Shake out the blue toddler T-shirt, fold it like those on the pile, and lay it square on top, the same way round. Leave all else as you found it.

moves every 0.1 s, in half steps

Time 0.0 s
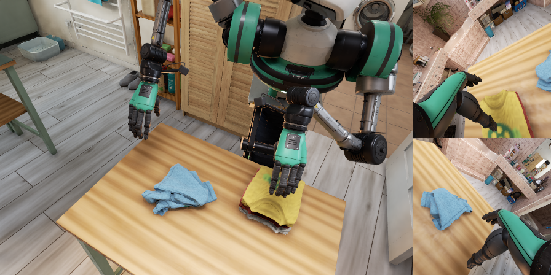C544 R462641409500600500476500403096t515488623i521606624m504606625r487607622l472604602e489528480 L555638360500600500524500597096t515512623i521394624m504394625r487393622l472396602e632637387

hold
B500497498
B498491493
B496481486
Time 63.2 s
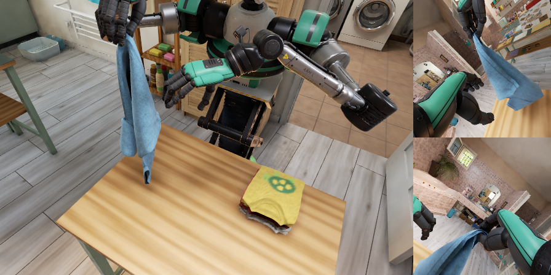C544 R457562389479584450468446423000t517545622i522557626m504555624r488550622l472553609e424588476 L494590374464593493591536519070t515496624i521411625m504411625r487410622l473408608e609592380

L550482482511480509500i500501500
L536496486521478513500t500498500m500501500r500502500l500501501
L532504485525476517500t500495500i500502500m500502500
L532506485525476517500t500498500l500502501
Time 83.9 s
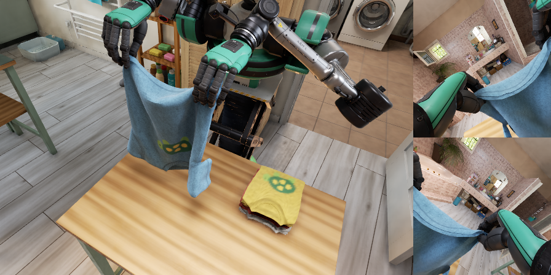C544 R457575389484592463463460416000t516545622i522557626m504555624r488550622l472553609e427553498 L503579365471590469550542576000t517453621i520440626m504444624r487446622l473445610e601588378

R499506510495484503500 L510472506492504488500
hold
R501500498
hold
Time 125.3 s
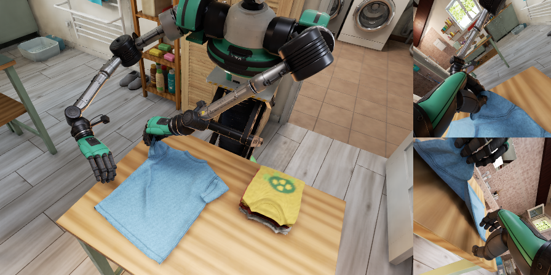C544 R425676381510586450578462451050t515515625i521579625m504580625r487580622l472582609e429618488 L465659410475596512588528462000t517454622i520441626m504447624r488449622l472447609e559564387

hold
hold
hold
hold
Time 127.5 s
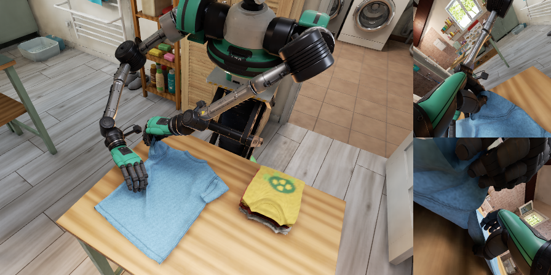C544 R454678374517581444568450447046t515517625i521577625m504577625r488578622l472580609e432625490 L465659410475596512588528462000t517454622i520441626m504447624r488449622l472447609e560564387

R494500482
R481500479
R480498477
R480498477e504494474
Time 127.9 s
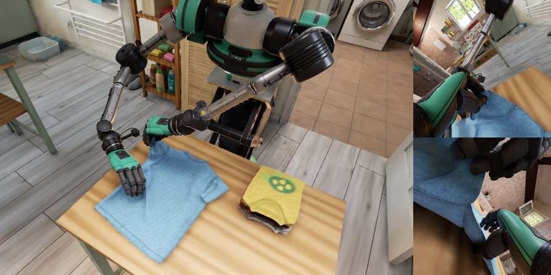C544 R451678370517581444568450447046t515517625i521577625m504577625r488578622l472580609e434625486 L465659410475596512588527462000t517454622i520441626m504447624r488449622l472447609e560564387

R481498479
R480498480
R485498484
R491498489
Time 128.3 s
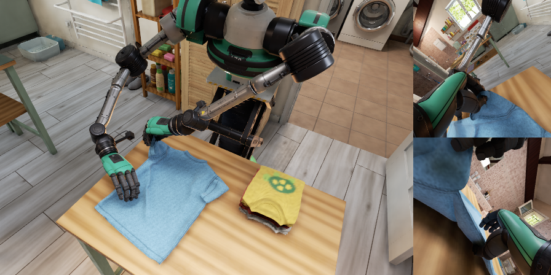C544 R447678366517581444568450447046t515517625i521577625m504577625r488578622l472580609e435625481 L465659410475596512588528462000t517454622i520441626m504447624r488449622l472447609e560564387

hold
hold
hold
hold
R492500491499502504500
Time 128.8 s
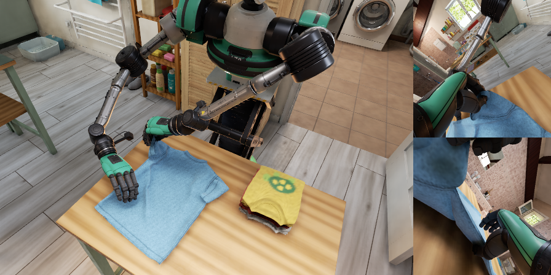C544 R447678365517581444568450447046t515517625i521577625m504577625r488578622l472580609e435625480 L465659410475596512588528462000t517454622i520441626m504447624r488449622l472447609e560564387

R486500483501502508500
R484498478499504510500
R486498480499504510500
R487498481499504510500
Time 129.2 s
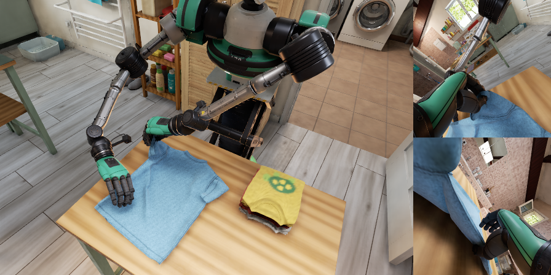C544 R444678361510582444570454446046t515517625i521577625m504577625r488578622l472580609e436624477 L465659410475596512588528462000t517454622i520441626m504447624r488449622l472447609e560564387

R486496480501502511500
R484496481501502511500
R487494481499504510500
R489498482499504510500
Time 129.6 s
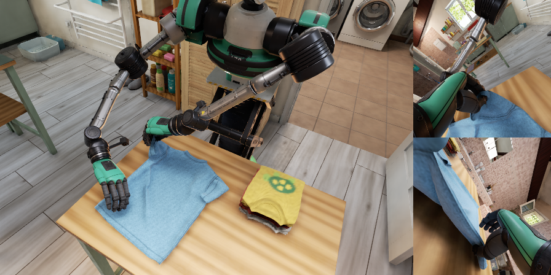C544 R440677357502582444572460444046t515517625i521577625m504577625r488578622l472580609e436622473 L465659410475596512588528462000t517454622i520441626m504447624r488449622l472447609e560564387

R489498482499502510500
hold
R497498497
hold
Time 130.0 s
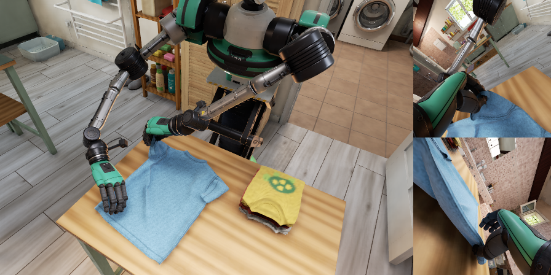C544 R439677355499582443573462444046t515517625i521577625m504577625r488578622l472580609e437622471 L465659410475596512588528462000t517454622i520441626m504447624r488449622l472447609e560564387

hold
hold
R499500502t500503500i500498500m500497500r500497500l500498500
R496500502t500504500m500499500r500494500l500494500
R495500503t501512498i500494499m500497499r500494500l500494500
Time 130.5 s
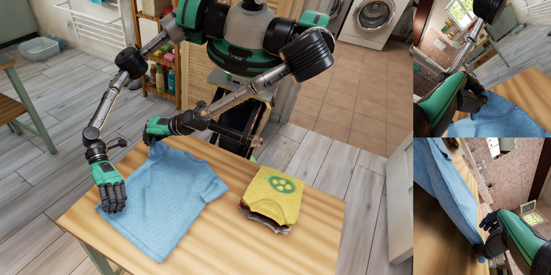C544 R438677355499582443573462444041t515519625i521575625m504576625r488574622l472576609e437622471 L465659410475596512588528462000t517454622i520441626m504447624r488449622l472447609e560564387

R495500503t500504500i500496500m500496500l500497500
R493502505t500504500i500496500m500495500r500494500l501495500
R493502505t499503501i500495501m500494501r500494500l501495500
R493502505t499503500i500491500m500490500r500494500
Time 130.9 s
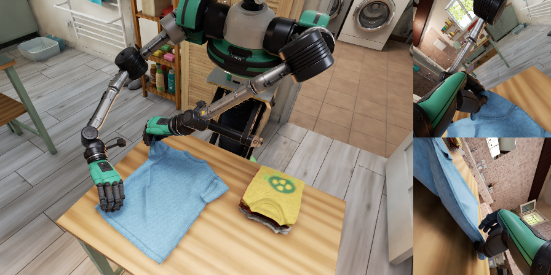C544 R437678356499582443573462444029t515526625i521569625m504570626r488567622l473570609e437622472 L465659410475596512588528462000t517454622i520441626m504447624r488449622l472447609e560564387

R495500503t500506500i500489500m500493500r500494500l500494500
R495500503i500494500m500494500r500494500
R495500503t500504500i500495500m500495500r500494500l500495500
R495500503t500504500i500495500m500495500r500494500l500494500
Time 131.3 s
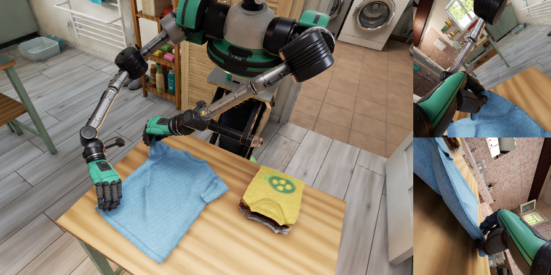C544 R436678356499582443573462444015t515531624i521560626m504561626r488560622l473565609e437622472 L465659410475596512588528462000t517454622i520441626m504447624r488449622l472447609e560564387

R495500503t500504500i500495500m500494500r500494500l500494500
Rt500505500i500495500m500494500r500494500l500494500
Rt500505500i500494500m500494500r500494499l500494500
Rt499505500i500494500m500494500r500494499l500494500
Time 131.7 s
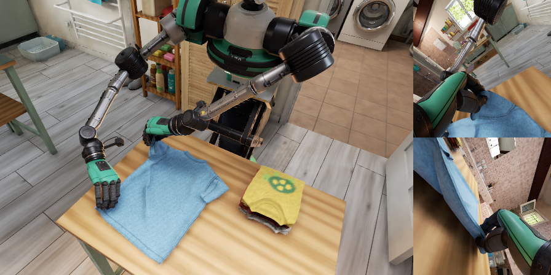C544 R435678357499582443573462444003t515536625i521554626m504554626r487553622l472557610e437622472 L465659410475596512588528462000t517454622i520441626m504447624r488449622l472447609e560564387

Rt500505500i500494499m500494500r500494500l500494500
Rt500505500i500494499m500494500r500495500l500494500
Rt500507499m500495499l500495500
Rt500508499
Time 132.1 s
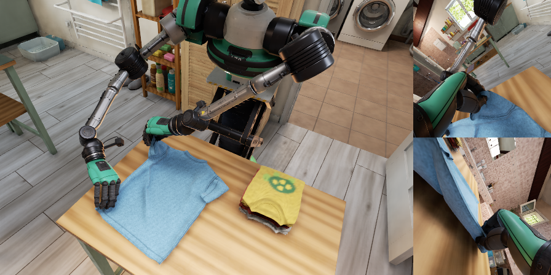C544 R435678357499582443573462444000t515537626i521551626m504549626r487547622l472550610e437622472 L465659410475596512588528462000t517454622i520441626m504447624r488449622l472447609e560564387

Rt501513496i499493498m501495498
Rt502523491i498488495m501493496
Rt503531486i498483493m501490495
hold
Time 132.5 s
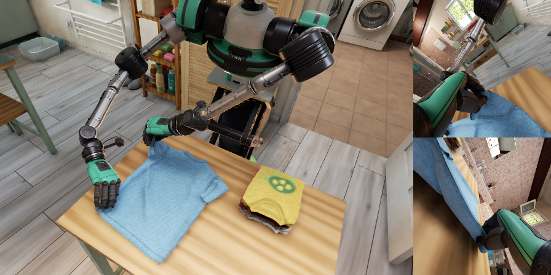C544 R435678357499582443573462444000t514538625i520551626m503549626r487547621l472549610e437622472 L465659410475596512588528462000t517454622i520441626m504447624r488449622l472447609e560564387

Rt504530487m501491495
hold
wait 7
R503496497506500511500e490480496 L507498495499502502500
R507492492510498522500 L514498491500506503500
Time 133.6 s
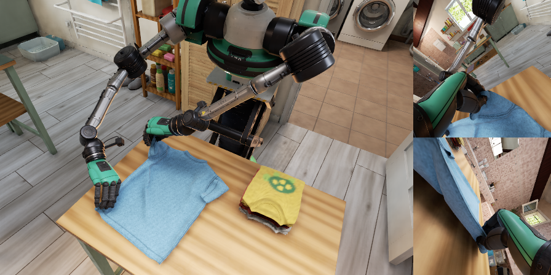C544 R435678356495584445575467443000t513538625i519551626m503548626r487547621l472549610e436621472 L466659409475596512588528461000t517454622i520441626m504447624r488449622l472447609e560564387

R506490490513496527500 L518498489502508504500e518508489
R506492490513494527500 L518496489502508504500
R508490488513494527500 L518496489502506504500
R508490491512494526500 L519498487503506503500
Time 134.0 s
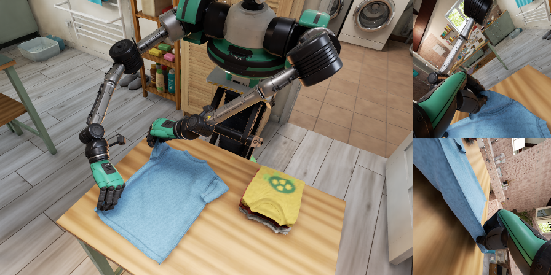C544 R436676354481586453582488444000t513538625i519551626m503548626r487547621l472549610e434614468 L469658407473595514585531457000t517454622i520441626m504447624r488449622l472447609e564565385

R505490491512496526500 L516498488503506503500e520510489
R505492491513496527500 L515496486502508504500e519508490
R506492490515496526500 L518498489502508504500e518506492
R508490491513496525500 L518496489502508504500
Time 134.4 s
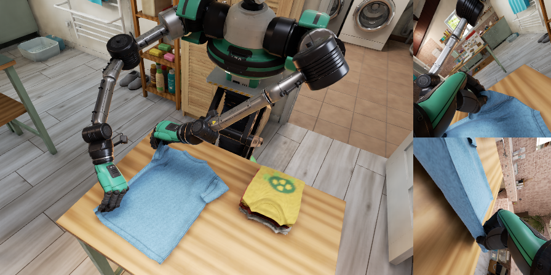C544 R437674352466585459584508446000t513538625i519551626m503548626r487547621l472549610e434607463 L473658405471594517581534453000t517454622i520441626m504447624r488449622l472447609e568566383

R508496494512496523500 L519502490503506503500
R509500492509498523500e511472472 L522508487503508503500
R509504492509498521500e514474472 L522512484503508505500e520524489
R509504492509498521500e515480473 L523514483503508505500e525530487
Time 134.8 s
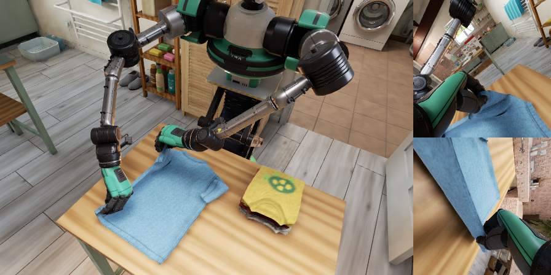C544 R438675351454581464582525449000t513538625i519551626m503548626r487547621l472549610e437601458 L477660402469593521577537449000t517454622i520441626m504447624r488449622l472447609e571569382

R509504492509500521500 L523514486505508504500e518528489
R511502491509500521500 L523512486505510504500e518522492
R511502491509498521500 L522510484503510505500e518524492
R511502491509498521500 L522510484503510505500e521526491
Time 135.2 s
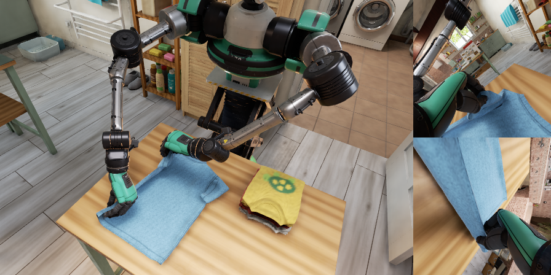C544 R440675350442575468578540452000t513538625i519551626m503548626r487547621l472549610e440598452 L481662399467591525573541445000t517454622i520440626m504447624r488449622l472447609e575574379

R512502492509498521500 L522512484503508505500
R511502494507500519500 L523516486503508503500
R510502495507500517500 L519520487503508503500e511526496
R508504497507500514500 L516524490503508503500e508534497
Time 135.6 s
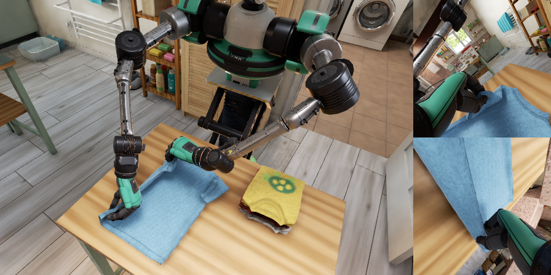C544 R441676348433569472572552454000t513538625i519551626m503548626r487547621l472549610e445597448 L486666396467590529568544442000t517454622i520440626m504447624r488449622l472447609e578579378

R508506497507498514500 L514524491503508503500e505536497
R508508497507498514500 L514524491503508503500e501532498
R508508497507498514500 L512524492503508503500e503530500
R508504494507498514500 L511520491502508504500e500530500
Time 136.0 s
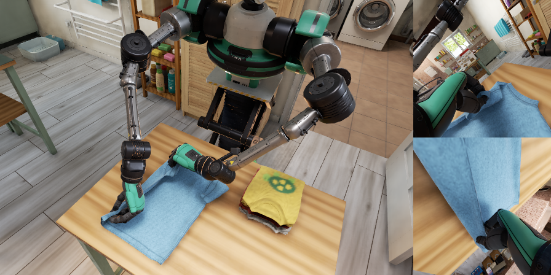C544 R443677348427563474567561458000t513538625i519551626m503548626r487547621l472549610e449597444 L488671395467588533564547439000t517454622i520440626m504447624r488449622l472447609e579586378

R507506495507500514500 L511522494502508504500e502530501
R508506497508500512500 L512522492503508503500e503530503
R508506497507498514500 L511522491503508503500e502530504
R505506497505498512500 L511520491502506501500e500528503
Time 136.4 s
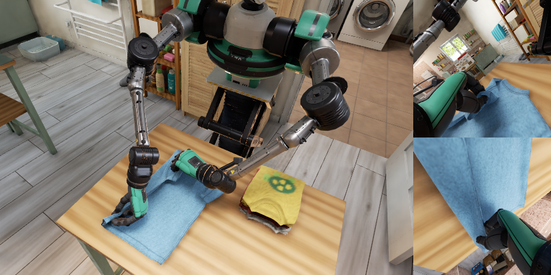C544 R444678347421557476562569462000t514538625i519551626m503548626r487547621l472549610e455598440 L491675393466587536559550436000t517454622i520440626m504447624r488449622l472447609e579593378

R504504498503500508500 L507514495502504501500
hold
hold
hold
R499500502502500501500 L497502503503498503500
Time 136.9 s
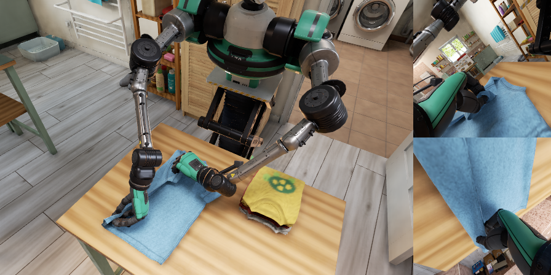C544 R444679347420556477560571462000t514538625i519551626m503548626r487547621l472549610e457599439 L491676392467587537558550436000t517454622i520440626m504447624r488449622l472447609e579595379

R497502500503500503500 L496504505506496505500
R497502500503500505500 L495506506508494507500e513528503
R499502502503500505500 L493504505506494508500e516530503
R499500502503500505500 L495506506506496508500e510526504
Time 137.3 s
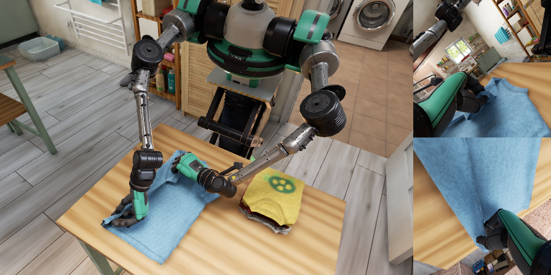C544 R443679347418554479558573464000t514538625i519551626m503548626r487547621l472549610e459599438 L490677393462583540558555440000t517454622i520440626m504447624r488449622l472447609e581600379

R499502502503500505500 L495506506508496507500e505522504
R499502502503500505500 L495504506508496507500
R499502502503500505500 L495506506506494505500
hold
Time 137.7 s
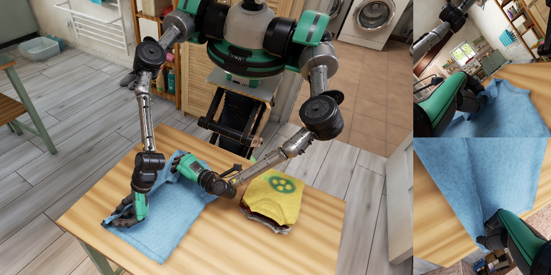C544 R443680347416551480555576465000t514538625i519551626m503548626r487547621l472549610e461600438 L488678395457579542557561445000t517454622i520440626m504447624r488449622l472447609e582604380

L499502502502498501500
hold
R499500502
hold
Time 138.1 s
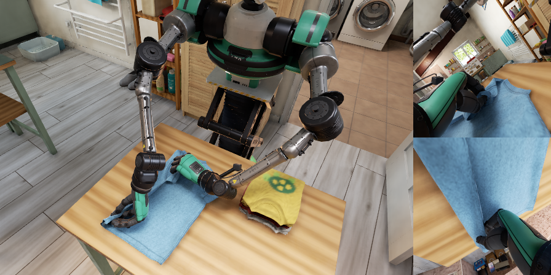C544 R443680347416551480554576466000t514538625i519551626m503548626r487547621l472549610e461600438 L488679395456579543557561446000t517454622i520440626m504447624r488449622l472447609e582604380

hold
R499496502t504523491i501488495m502496497r500502500l500502500 L499496502t500490496i500513496m500503499r500499500l500499500
R497496503t502512496i501495498m501500499r500504500l500504500 L496494505t499502500i500506498m500498500r500495500l500495500
R497494503t501499499i501505500m501509500r500511501l500509500 L495492506t498513503i501499499m500492501r500492499l500490500
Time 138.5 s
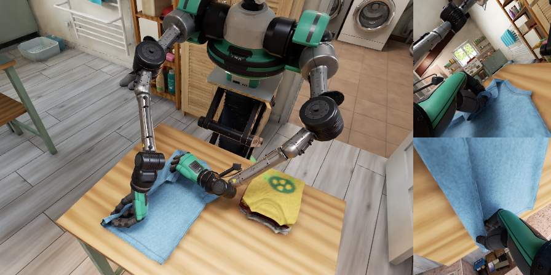C544 R443679348416551480554576466000t515539625i521553626m503550626r487550621l472552610e460600438 L488678395456579543557561446000t517456622i521441626m504446625r488446622l472445609e582604380

R497494503t501502499i500500499m501504499r500505500l500504500 L493494505t498511503i500501499m500495501r500493500l500493500
R497494503t501496499i500506498m501509499r500508500l501506500 L495494503t498516503i500494500m500490501r500491500l499491500
R497494503t501498500i500503499m500503500r500502500l500503500 L496494505t499506501i500497500m500497500r500496500l500497500
R500494503t501492500i500510499m500507500r500507500l500506499 L496494505t500507500i500493500m500493500r500492500l500493500
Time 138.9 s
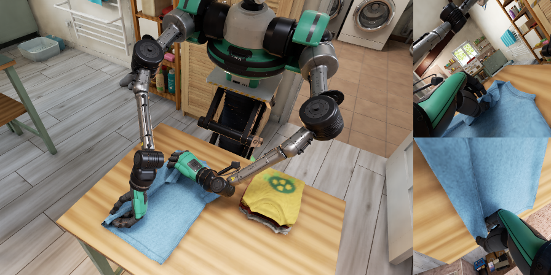C544 R442678348416551480554577466006t515537624i521557625m504558625r487558622l473559610e459599438 L487677396456579543557561446018t515470625i521438625m504437625r488438622l472436609e582604380

R500494503t500491500i500509500m500508500r500509500l500507500 L496494502t500506499i500493500m500494500r500492500l501493500
R506494500i500507501m500507500r500508500l500508500 L504494495
R512494495l500506500 L513496488
R519496490 L520496483
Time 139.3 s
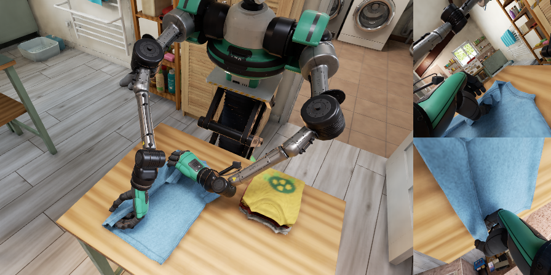C544 R444677348416551480554576466022t515529624i521565625m504565625r487566622l472567609e459598438 L488676395456579543557561446029t515475624i521431625m504431625r488430622l473429609e582603380

R519498490 L520496483l500499500
R521498491 L517496483
R521498491 L517498483
R520498489 L517498483
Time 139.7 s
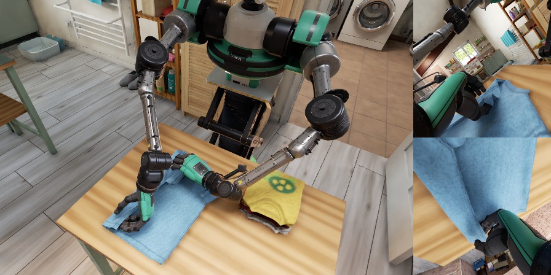C544 R448677346416551480555576466022t515528624i521565626m504565625r487566622l472568609e463599437 L492676391456579542557561446030t514476624i521431625m504431625r488430622l473428609e585602379

R518496492498500499500 L519496484
R517486496495500490500 L516484488495492493500
R511474502490500484500 L512474489491480486500
R510466506489502480500e453468518 L512468492488474484500
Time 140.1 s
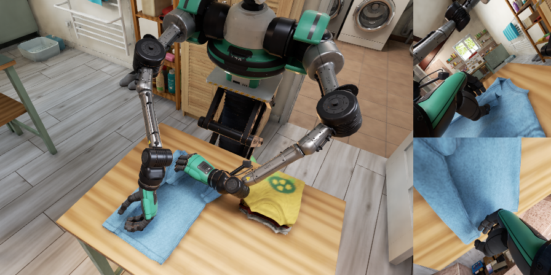C544 R451674345420556478560571462022t515528624i521565626m504565625r487566622l472568609e461598437 L495672388457583535566556449030t514476624i521431625m504431625r488430622l473428609e590598378

R510464506490502478500e456468520 L512468492488474484500
R512464505490502478500 L512468492488474484500
R510468501490502478500 L511470491488476484500
R506480500493502486500 L508480494494484489500
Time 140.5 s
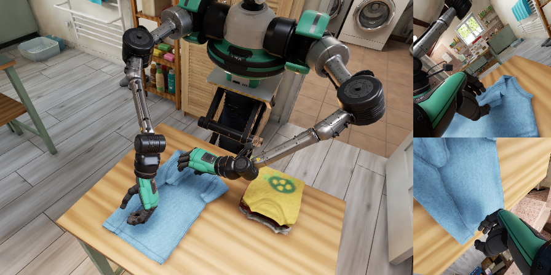C544 R454667345429566475569558457022t515528624i521565626m504565625r487566622l472568609e452592441 L497666386462590521580543457030t514476624i521431625m504431625r488430622l473428609e599586377

hold
L500500500498500499500
hold
hold
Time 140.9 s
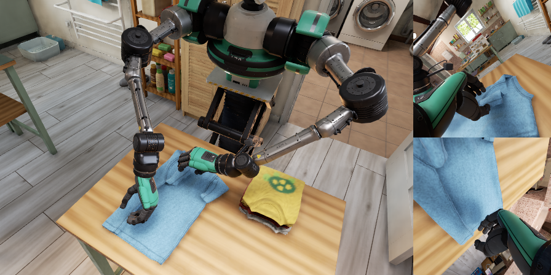C544 R454667345429566475569557456022t515528624i521565626m504565625r487566622l472568609e451592442 L497666385463591520580542458030t514476624i521431625m504431625r488430622l473428609e599584377

R506494521499502489500i500499500r500499500 L512494471t501502500i500498500m500498500r500498500l500498500
R513488540497504479500t500501500m500499500l500499500 L523488443500498500500t501503500i500497500m500497500r500497500l500497500
R515482550497506473500t500504499i500497499 L529486427498496499500i500497500m500497500l500497500
R519482548497506473500t500501500i500499500m500498500r500499500l500498500 L528488431500496497500t500502500i500497500m500497500r500498500l500498500e519508503
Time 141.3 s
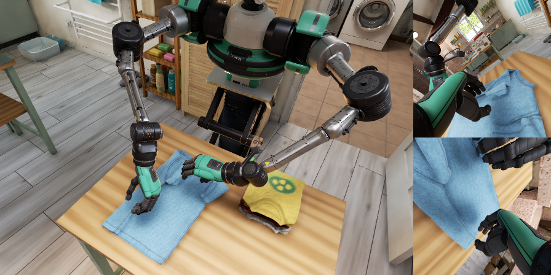C544 R457665353439575475576546453019t515530624i521563625m504564625r487565622l472567609e444590448 L502664374463591519581541459035t515478624i521428625m504428626r488427622l473425609e601583378

R520482547497508473500t500503500i500497500m500499500r500499500 L528488431t500503500i500497500m500497500r500498500l500498500e516508503
R523484549498508472500t501509498i500495499m500498499 L528492431498496499500r500498500l500498500
R525494553501510472500t500500501i501500500m500499500 L517498443494496500500r500498500l500498500
R528504559504512474500t500501500i500499500m500499500r500499500e470498540 L508508457493496502500i500499500m500499500
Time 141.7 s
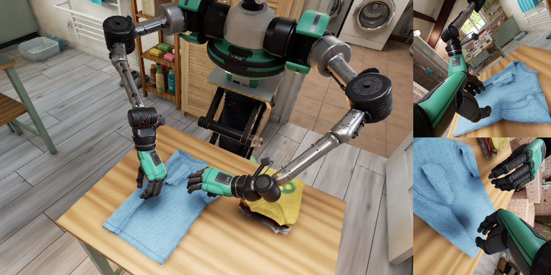C544 R462663363453585478580531448013t516534624i521561625m504563625r487564622l472566609e435590458 L506663362463591516582541460040t515481624i521425625m504426626r488425622l473423609e603585378

R531508562505514476500t499495502i500503501 L503514469492498503500l500499500
R533506563505514476500t500499500i500501500m500501500 L502514470490498505500t500501501i500499500m500499500r500499500l500499500
R534508564507514477500t500498500i500501500m500500501 L502514470489496504500
R536508565507514477500r500499500l500499500 L501514469489496504500t500501500i500499500m500499500r500499500l500499500
